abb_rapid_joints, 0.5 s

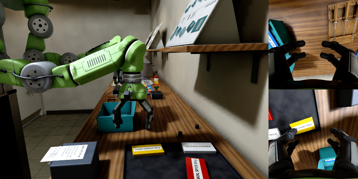R joints -1 1 63 47 58 -145 -110, 548 -188 110, -1 0 -100, -98 19 1, 89, tips 19 -52 147, 18 52 147, -18 52 147, -18 -52 147. L joints 22 -18 89 43 62 -150 -59, 467 351 155, 0 0 -100, 16 99 0, 39, tips 19 28 130, 18 -28 131, -18 -28 131, -18 27 131. Torso joints 731. Base. Camera 554 -778 361, 0 98 -21, 100 -1 -3
T_ROB_R: MoveAbsJ [-1.0,1.3,62.8,46.5,58.1,-145.0,-110.0], vmax, fine, tool0;
T_ROB_R: g_MoveTo 88.6;
T_ROB_R: Set_thumb [18.5,-52.3,146.7];
T_ROB_R: Set_index [18.4,52.3,146.8];
T_ROB_R: Set_middle [-18.4,51.7,146.8];
T_ROB_R: Set_ring [-18.4,-52.1,146.7];
T_ROB_L: MoveAbsJ [21.6,-17.9,89.1,42.7,61.8,-150.1,-59.1], vmax, fine, tool0;
T_ROB_L: g_MoveTo 39.4;
T_ROB_L: Set_thumb [18.5,27.8,130.5];
T_ROB_L: Set_index [18.4,-27.6,130.9];
T_ROB_L: Set_middle [-18.4,-27.9,130.6];
T_ROB_L: Set_ring [-18.4,27.4,130.6];
Set_torso [731.3];
Set_base [0.0,0.0,0.0];

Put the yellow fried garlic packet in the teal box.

T_ROB_R: MoveAbsJ [0.1,15.8,48.1,45.0,53.6,-139.4,-131.2], vmax, fine, tool0;
T_ROB_R: g_MoveTo 122.4;
T_ROB_R: Set_thumb [18.5,-69.3,146.8];
T_ROB_R: Set_index [18.4,68.9,146.9];
T_ROB_R: Set_middle [-18.4,70.1,147.0];
T_ROB_R: Set_ring [-18.4,-69.1,146.8];
T_ROB_L: MoveAbsJ [21.7,-18.2,89.4,42.8,61.9,-150.3,-59.1], vmax, fine, tool0;
T_ROB_L: g_MoveTo 39.6;
T_ROB_L: Set_thumb [18.5,28.0,130.5];
T_ROB_L: Set_index [18.4,-27.7,130.9];
T_ROB_L: Set_middle [-18.4,-27.6,130.6];
T_ROB_L: Set_ring [-18.4,27.5,130.5];
Set_base [0.1,-0.2,0.0];
